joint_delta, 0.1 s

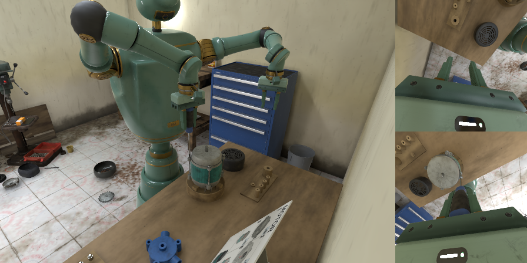R joints 126 17 -118 118 131 -72 108, 346 -48 309, 1 0 -100, 1 -100 0, 29. L joints 128 68 -125 118 129 -98 16, 391 337 312, 0 0 -100, -86 -50 0, 40. Torso joints 412. Base. Camera 971 -456 676, -72 52 -47, 58 82 1

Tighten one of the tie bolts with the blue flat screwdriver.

R547467448496528567717490 L500500500499500500499500
